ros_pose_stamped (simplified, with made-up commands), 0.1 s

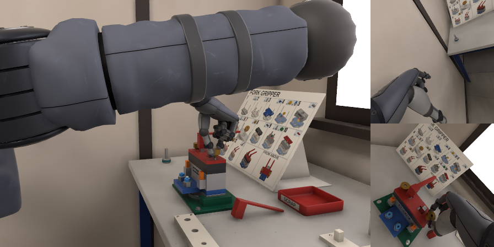R 547 -160 137, 0 0 -100, 96 -28 0, 3, tips 11 34 123, 19 60 125, 7 44 63, -10 42 56, -21 41 51. L 419 444 186, 0 0 -100, -100 0 0, 72, tips 15 12 123, 16 -105 124, 6 -44 74, -10 -40 66, -21 -39 60. Base. Camera -73 -542 308, 79 60 -15, 60 -80 0
right_pose: {position: {x: 0.5467, y: -0.1604, z: 0.1370}, orientation: {x: -0.800, y: -0.600, z: 0.000, w: 0.001}}
right_gripper: {position: 0.0029}
right_thumb: {thumb_x: 0.0113, thumb_y: 0.0342, thumb_z: 0.1228}
right_index: {index_x: 0.0194, index_y: 0.0598, index_z: 0.1247}
right_middle: {middle_x: 0.0067, middle_y: 0.0444, middle_z: 0.0630}
right_ring: {ring_x: -0.0104, ring_y: 0.0420, ring_z: 0.0558}
right_little: {little_x: -0.0212, little_y: 0.0415, little_z: 0.0509}
left_pose: {position: {x: 0.4191, y: 0.4436, z: 0.1858}, orientation: {x: 0.707, y: -0.707, z: 0.000, w: 0.001}}
left_gripper: {position: 0.0719}
left_thumb: {thumb_x: 0.0151, thumb_y: 0.0123, thumb_z: 0.1230}
left_index: {index_x: 0.0156, index_y: -0.1055, index_z: 0.1238}
left_middle: {middle_x: 0.0061, middle_y: -0.0438, middle_z: 0.0744}
left_ring: {ring_x: -0.0100, ring_y: -0.0398, ring_z: 0.0663}
left_little: {little_x: -0.0213, little_y: -0.0389, little_z: 0.0596}
base: {forward: 0.0000, left: 0.0000, turn_left: 0.000}

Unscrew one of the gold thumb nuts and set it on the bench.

right_pose: {position: {x: 0.5469, y: -0.1603, z: 0.1439}, orientation: {x: -0.801, y: -0.598, z: 0.000, w: 0.001}}
right_gripper: {position: 0.0000}
right_thumb: {thumb_x: 0.0181, thumb_y: 0.0596, thumb_z: 0.1122}
right_index: {index_x: 0.0200, index_y: 0.0341, index_z: 0.1124}
right_middle: {middle_x: 0.0066, middle_y: 0.0444, middle_z: 0.0635}
right_ring: {ring_x: -0.0105, ring_y: 0.0421, ring_z: 0.0557}
right_little: {little_x: -0.0209, little_y: 0.0415, little_z: 0.0509}
left_pose: {position: {x: 0.4189, y: 0.4436, z: 0.1860}, orientation: {x: 0.707, y: -0.707, z: 0.000, w: 0.000}}
left_thumb: {thumb_x: 0.0150, thumb_y: 0.0120, thumb_z: 0.1231}
left_index: {index_x: 0.0158, index_y: -0.1057, index_z: 0.1242}
left_middle: {middle_x: 0.0061, middle_y: -0.0438, middle_z: 0.0743}
left_ring: {ring_x: -0.0100, ring_y: -0.0397, ring_z: 0.0659}
left_little: {little_x: -0.0206, little_y: -0.0391, little_z: 0.0595}
base: {forward: -0.0001, left: 0.0000, turn_left: 0.000}
